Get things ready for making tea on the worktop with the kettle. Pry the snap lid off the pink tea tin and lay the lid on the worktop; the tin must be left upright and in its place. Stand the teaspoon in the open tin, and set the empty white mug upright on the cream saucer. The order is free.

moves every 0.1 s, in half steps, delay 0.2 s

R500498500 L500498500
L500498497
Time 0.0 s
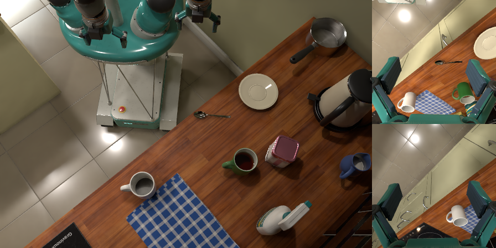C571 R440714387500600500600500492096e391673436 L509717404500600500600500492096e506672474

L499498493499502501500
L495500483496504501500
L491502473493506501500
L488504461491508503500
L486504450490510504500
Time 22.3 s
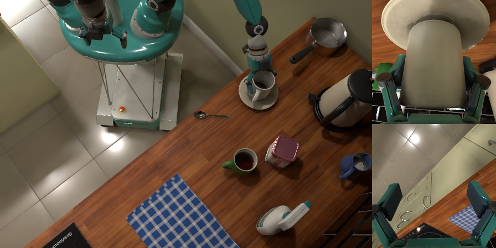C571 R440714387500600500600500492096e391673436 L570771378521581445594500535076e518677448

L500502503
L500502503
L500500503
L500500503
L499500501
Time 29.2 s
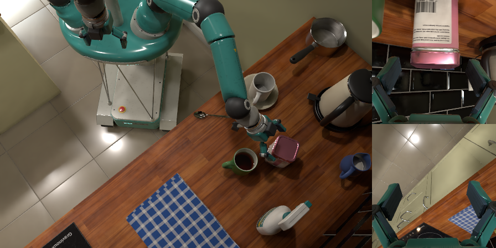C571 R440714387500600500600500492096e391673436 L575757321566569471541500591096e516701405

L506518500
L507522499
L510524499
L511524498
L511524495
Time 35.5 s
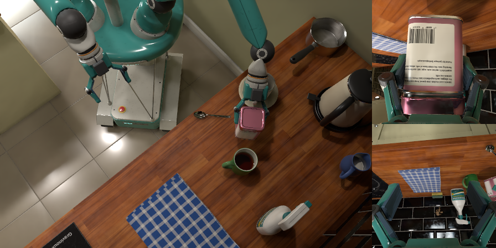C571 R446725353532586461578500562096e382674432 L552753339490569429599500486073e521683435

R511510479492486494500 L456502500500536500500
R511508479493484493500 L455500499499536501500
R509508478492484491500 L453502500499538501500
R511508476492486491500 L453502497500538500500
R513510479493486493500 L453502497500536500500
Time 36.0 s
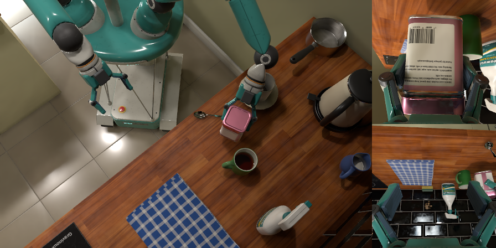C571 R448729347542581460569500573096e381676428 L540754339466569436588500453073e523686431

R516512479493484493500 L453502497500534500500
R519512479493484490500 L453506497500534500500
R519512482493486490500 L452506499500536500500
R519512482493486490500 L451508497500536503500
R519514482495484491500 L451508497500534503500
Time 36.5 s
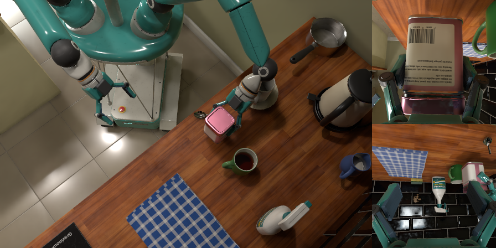C571 R453733340555574462556500583096e382680421 L526757338445570454564500424073e524691422

R519514479496484490500 L448508491500534500500
R520514481495484489500 L444506487500536500500
R520514481495484489500 L438504481500536500500
R520514481496484490500 L436504475499536501500
R520512481496484490500 L436506473499536501500
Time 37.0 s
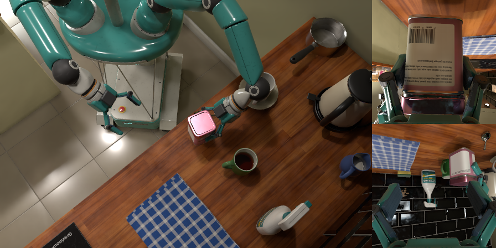C571 R458737335566568467545500589096e384685415 L513760335434570473538501408073e523697413

R519512482496486490500 L439510473499534501500
R520512486496486490500 L441508476499528501500
R522510488496488490500 L448506477500524500500
R519508488497488491500 L457506480500522500500
R516508491497488491500 L465510483500518500500
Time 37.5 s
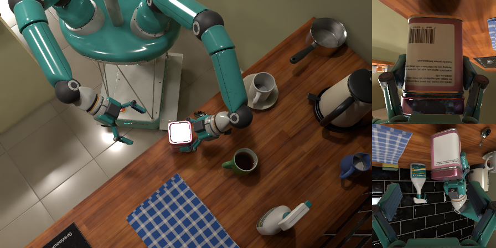C571 R463741330576560475531499595096e387693407 L496763328428569495507500400073e516709398

R514510492497490491500 L474510486499514501500
R513508493497492494500 L479508492499512501500
R511506495497492494500 L485506495500510500500
R510504493497494494500 L489508497500506500500
R509504495499494496500 L490508498501504501500
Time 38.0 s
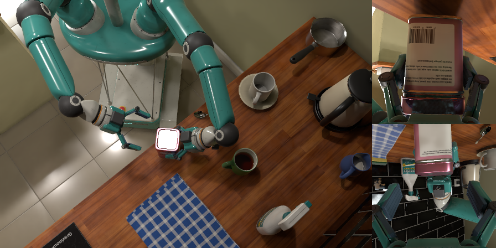C571 R468745326582554482521499598096e390701401 L487766323428569507490500400073e509721388

R509502497500494497500 L493508498500504503500
R506502497500496497500 L494506500
R503502497500498497500 L497506500500502500500
R501500499499498499500 L500502503
R501500501499498499500 L500500503
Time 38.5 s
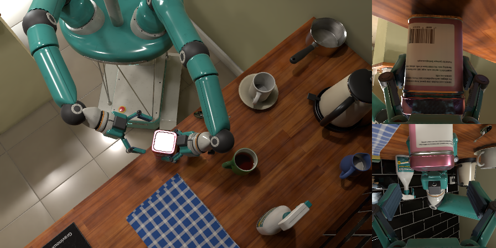C571 R470746325585551486516499599096e392706398 L484769322428569511486500401073e507727385

R501500501 L500496503
hold
hold
hold
hold
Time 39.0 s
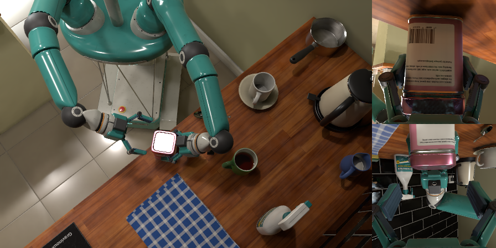C571 R471747324586550487515500599096e392708397 L484770322429569511485500401073e507727385

R500494503
R500492503
hold
hold
R500496503
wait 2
L500498503
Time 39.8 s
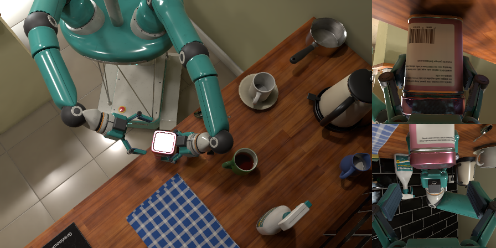C571 R471746324586550487515500599096e392707397 L484770322429569511485500401073e507727385

L500500503
L501500501
L501500501
L501502501
L501502501
L501502501
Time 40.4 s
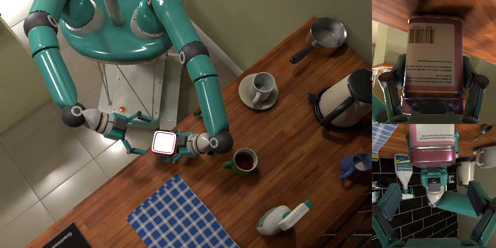C571 R471747324586550487515500599096e392707397 L484771322429569511485500401073e507727385

hold
L501496501
hold
hold
hold
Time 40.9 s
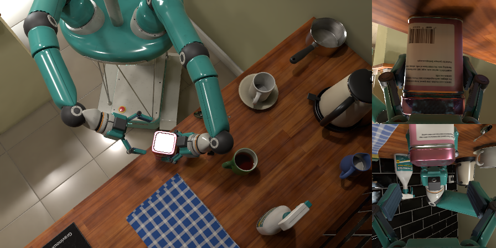C571 R470747324586550487515500599096e392707397 L485771322428569511485500401073e507728385

L499496501
hold
R501498501
R504500499
R510504499
R516510499
R518512499
R523514498
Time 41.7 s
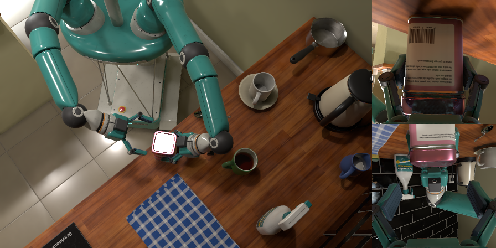C571 R472747324586550487515500599096e393708396 L484771322429569511485500401073e507728385

R526514498
R528516498
R527516497
R524516496
R523514498
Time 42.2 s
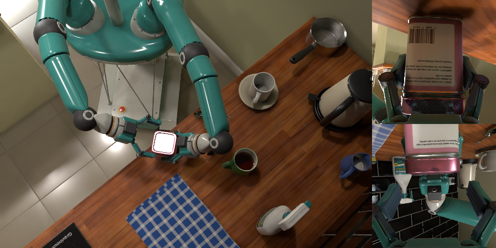C571 R478752323586550487515500599096e397713395 L484771322429569511485500401073e507728385

R521512499
R518510499
R513506499
R507502499
hold
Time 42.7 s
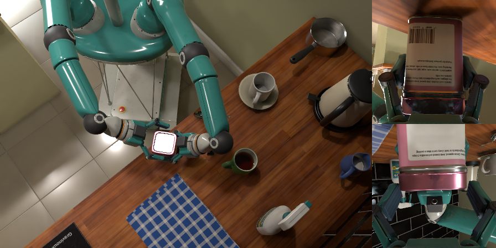C571 R484757322586550487515500599096e403720393 L484771322429569511485500401073e507728385

hold
R500496503500500500460
R500496503500500500460
R500498503499500501460
hold
R501496501500500500460
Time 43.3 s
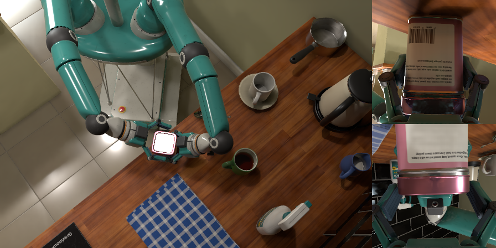C571 R485757322586550487515500599096e403721393 L484771322429569511485500401073e507728385

R501496501500500500460
R500496503500500500490
R500496503500500500490
R501496501500500500490
hold
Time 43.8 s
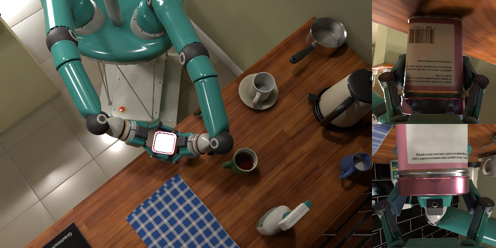C571 R485757322585550487515500599081e403721393 L484771322428569511485500401073e507728385

hold
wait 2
R500496503
R500496503497500500500
R500494503494500500500
R500494503494500500500
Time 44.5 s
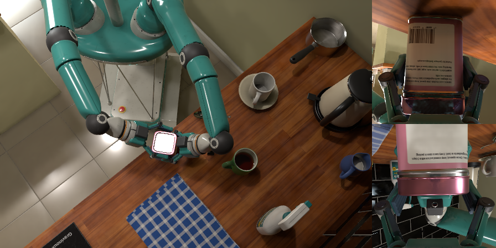C571 R485757322585550487515500599081e403721393 L484771322428569511485500401073e507728385

R501494504496500501500
R501496501496500501500
R501498501496500501500
R500496503494500500500
R500496503494500500500
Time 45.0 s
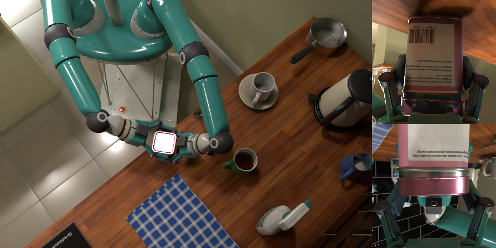C571 R485757322585550485515505599081e403718394 L484772322428569511485500401073e507728385

R500496503496500501500
R500496503496500501500
R501496501496500501500
R501496501496500501500
R501496501497500500500
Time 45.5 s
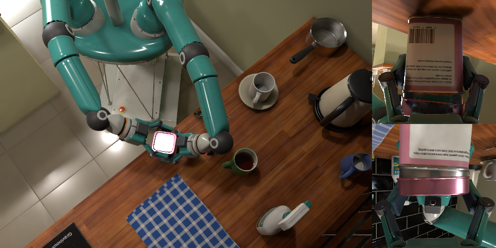C571 R485756322585550482515509598081e402716395 L484771322429569511485500401073e507728385

hold
hold
R500494503
R500492503503500500500
R499490501504500499500
R499488501504500499500
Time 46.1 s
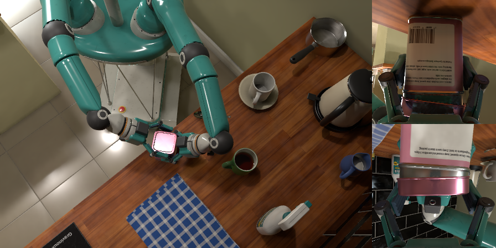C571 R485756322585550482515510598081e402715395 L484771322429569511485500401073e507728385

R500488503504500499500
R501488501504500499500
R503490500504500499500
R501490501504500499500
R500490500504500499500
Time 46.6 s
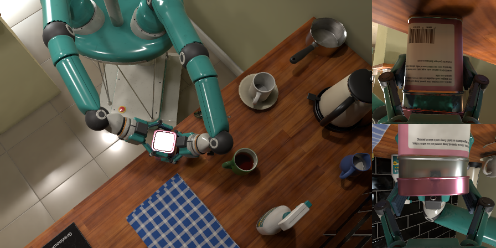C571 R485754322585550484515506599081e402716395 L484771322429569511485500401073e507728385

R499490501504500499500
R499492501503500500500
hold
R500496503
hold
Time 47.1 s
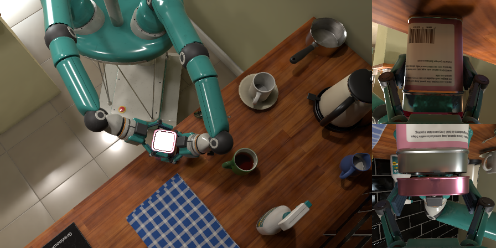C571 R485752322585550486515502599081e403718394 L484771322429569511485500401073e507728385

hold
R497494503
R493492504
R487490504503500500500
R483488502
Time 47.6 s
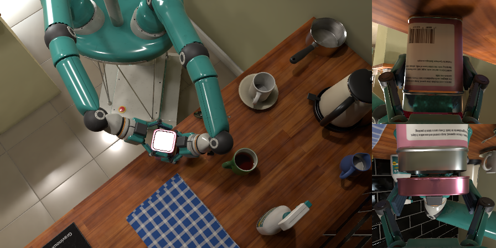C571 R485752322585550486515502599081e403718394 L484771322429569511485500401073e507728385

R476484501503502500500
R470482498503504500500
R466484493500506500500
R465494492500510500500
R464498488500516500500
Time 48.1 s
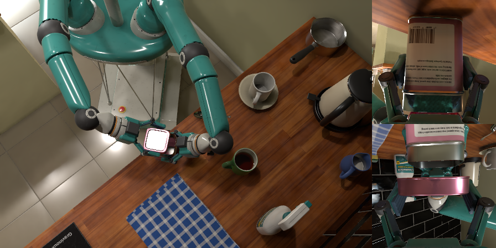C571 R478749321585550485517500598081e399714395 L484771322429569511485500401073e507728385

R461502479500520500500
R460504469501524501500
R461506465500528503500
R466508458499530501500
R469510455500532500500
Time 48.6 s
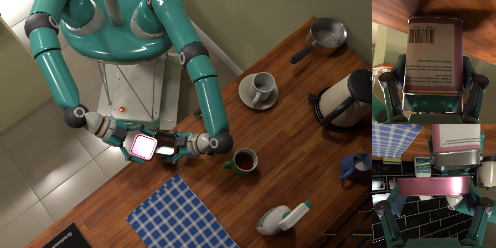C571 R468750315581550470535499594081e392708397 L484771322429569511485500401073e507728385

R472512455500532500500
R474514458500530500500
R480516461499526501500
R484520463499524501500
R487530463500522500500
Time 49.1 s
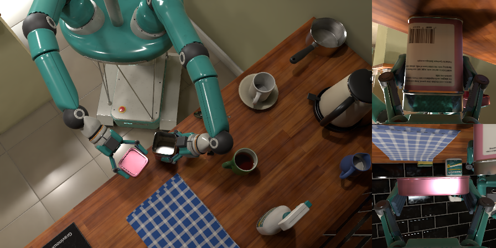C571 R460755301568551447561500579081e391709396 L484771322429569511485500401073e507728385

R488542464499522499500
R490550469499520499500
R492552474500516500500
R496548481499510501500
R499544490
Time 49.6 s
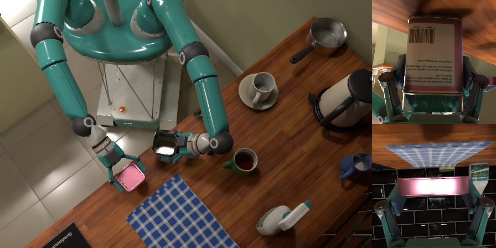C571 R457767292558550436575499566081e394718392 L484771322429569511485500401073e507728385

R499536496
R500530497
R500524500
R499518501
R500512503
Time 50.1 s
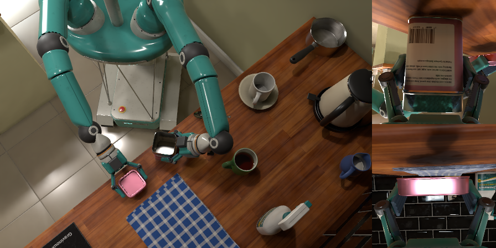C571 R457777290556550434576500565081e396724390 L484771322429569511485500401073e507728385

R501506504
hold
hold
hold
hold
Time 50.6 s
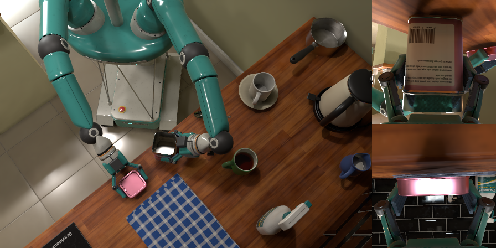C571 R457780290556550434576500565081e396725390 L484771322429569511485500401073e507728385

R501498501
hold
R501500501
R501500501
R501502501
R501502501
hold
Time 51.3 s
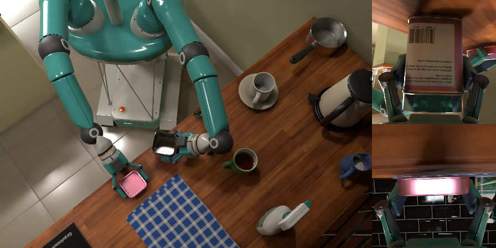C571 R457781290556550434576500565081e396726389 L484771322429569511485500401073e507728385

R500500503
R500502503
R499502501
R499502501
R501502501
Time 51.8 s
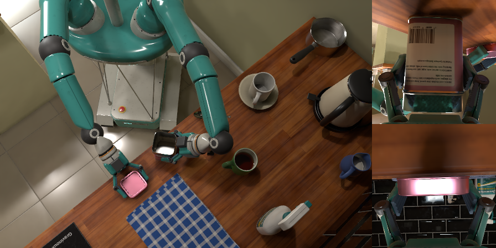C571 R457782290556550434576500565081e396726389 L484771322429569511485500401073e507728385

R501504501
R501496501
hold
hold
hold
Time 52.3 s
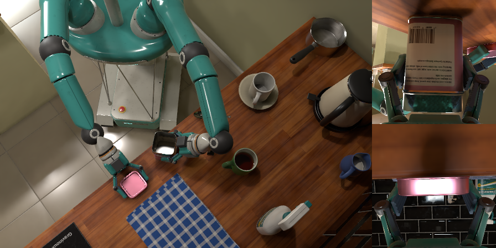C571 R457782290556550434576500565081e396727389 L484771322429569511485500401073e507728385

hold
hold
R500498503500500500515
hold
hold
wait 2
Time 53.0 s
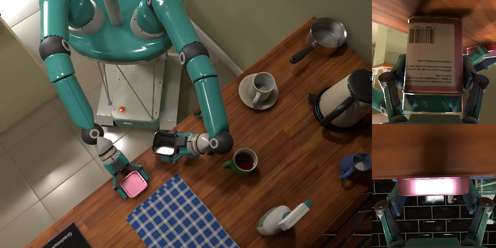C571 R457782290556550434576500565081e396727389 L484771322429569511485500401073e507728385

hold
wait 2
R500492503 L501496501
R498488504 L501494501
R496480507 L501490501
R491472511 L500486503
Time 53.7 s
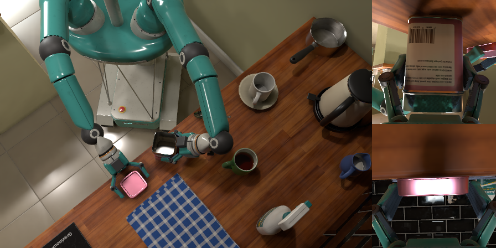C571 R457782290556550434576500565096e396726389 L484771322429569511485500401073e507728385

R490466515 L500482506500498500500
R485462519 L503480506
R481458523 L507478504499496501500
R478458526503500500500 L508478503499496501500
R475458529504502502500 L510480507500496500500
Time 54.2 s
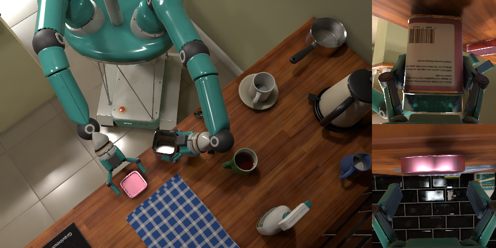C571 R455775293556550434576500565096e393719391 L485769322429569511486501401073e507726385

R472458532503502503500 L512484510500494500500
R465460533504502504500 L517482512500490500500
R461464534507504504500 L521482513500488500500
R456464535507504504500 L528482518499484499500
R454464535508504506500 L536482521500482500500
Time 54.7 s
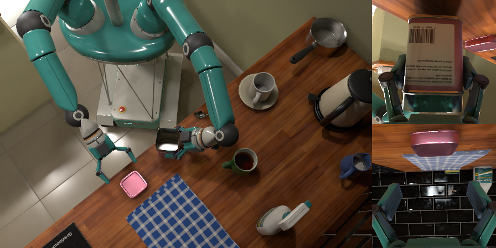C571 R447764300554553435577500564096e386705398 L488765324428569506492500400073e510719389

R452466540510506507500 L546482525500478500500
R452470542510506507500 L551486528500474500500
R455476540508504506500 L557486531500470500500
R459480533505504506500 L560484532500468500500
R473486520504504504500 L561484530500466500500
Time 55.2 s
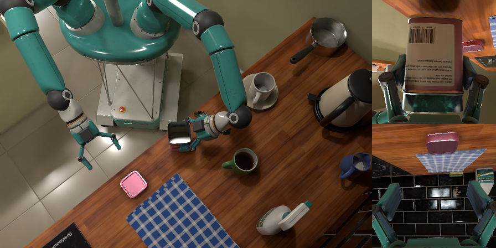C571 R435756310548560436580499560096e378692407 L498762329428569492511500401073e517706401

R485492514506502503500 L563486529500466500500
R493496507 L562486524500466500500
L557488517500466500500
L552490511501466499500
L548492507501468499500
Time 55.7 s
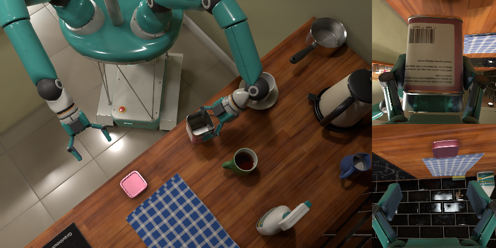C571 R428753315545565438582499558096e374688412 L515759337434569469542500409073e523695416

L547490506500468500500
L544488506500468500500
L545486504499468499500
L545486504499466499500
L545488504500466500500
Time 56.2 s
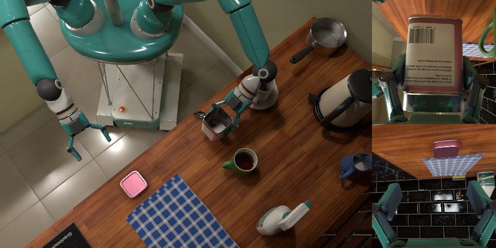C571 R428753315544565438582499558096e374688412 L528757339447569451568501427073e525690425

L544488503500466500500
L541488503500466500500
L539490504500466500500
L539490504500466500500
L538490503500466500500
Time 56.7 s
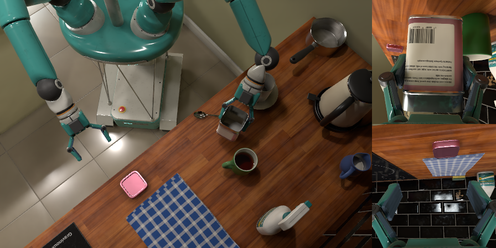C571 R428753315544565438581499558096e374688412 L540755339466569437588500453073e523686431

L537492501499466499500
L535494500499466499500
L534494498500466500500
L533494500500468500500
L531496498500468500500
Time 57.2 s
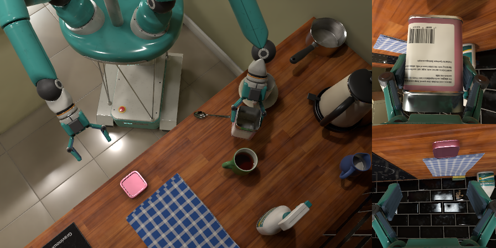C571 R428753315544565438582499558096e374688412 L551754340488569429599500484073e521683436

L530498497500466500500
L528498495500466500500
L527496494500468500500
L526496492500470500500
L523496489500470500500
